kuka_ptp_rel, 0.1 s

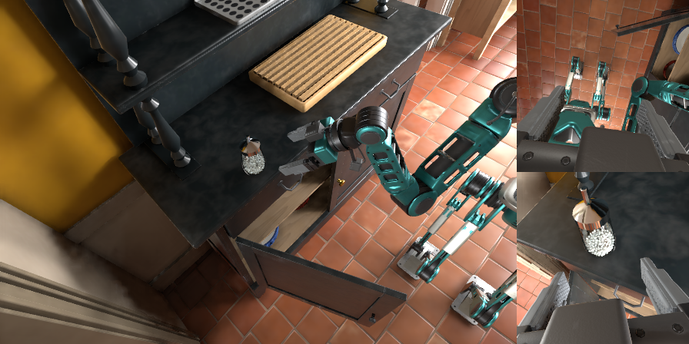R joints 52 6 26 109 -39 -100 -1, 473 -527 1031, 43 -68 -59, -84 -54 0, 94. L joints 140 -16 -105 32 -39 115 -126, 403 -78 1217, 0 0 -100, 0 -100 0, 94. Torso joints 100. Camera 784 -199 1629, -30 -48 -83, -72 68 -13

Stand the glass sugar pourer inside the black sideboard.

R: PTP_REL {A1 -0.26, A2 0.64, A3 1.11, A4 -1.73, A5 1.07, A6 1.77, A7 0.43}
L: PTP_REL {A1 -0.06, A2 -0.22, A3 -0.04, A4 -0.36, A5 -0.04, A6 0.13, A7 -0.10}
